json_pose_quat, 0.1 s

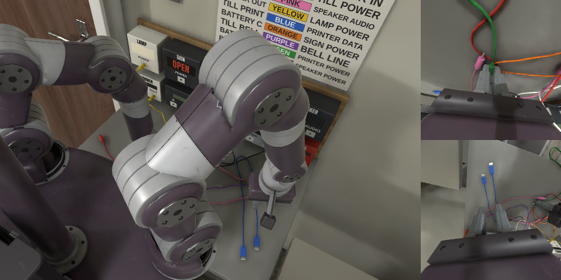R 272 -284 206, 12 6 -99, -43 90 0, 24. L 307 -16 19, 16 -34 -93, 91 41 1, 12. Base. Camera -130 -312 896, 57 26 -78, 48 -87 6
{"right": {"position": [0.272, -0.284, 0.206], "rotation": [0.067, -0.218, 0.973, 0.016], "gripper": 0.024}, "left": {"position": [0.307, -0.016, 0.019], "rotation": [0.164, 0.533, 0.824, -0.102], "gripper": 0.012}, "base": [0.000, 0.000, 0.000]}

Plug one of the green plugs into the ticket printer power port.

{"right": {"position": [0.271, -0.284, 0.206]}, "left": {"position": [0.305, -0.014, 0.017], "rotation": [0.160, 0.533, 0.825, -0.102], "gripper": 0.000}}
